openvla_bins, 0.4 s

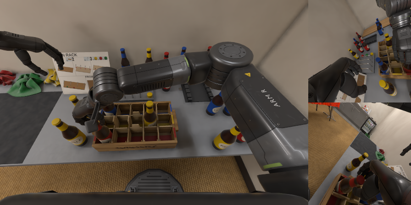R -226 76 455, -3 58 82, -100 -5 0, 40, tips 15 20 124, 21 75 125, 3 75 125, -13 73 122, -28 76 110. L -377 -124 444, 7 57 82, -82 50 -28, 40, tips 15 -19 125, 21 -74 125, 4 -74 126, -13 -75 122, -28 -76 110. Base. Head 0 52. Camera 1421, 0 -61 -79

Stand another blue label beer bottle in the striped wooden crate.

128 127 126 128 128 128 112 128 128 128 128 128 128 129 128 128 128 128 128 128 128 128 128 128 128 128 128 128 107 128 128 128 128 128 128 128 128 128 128 128 128 128 128 128 128 128 128 128 128
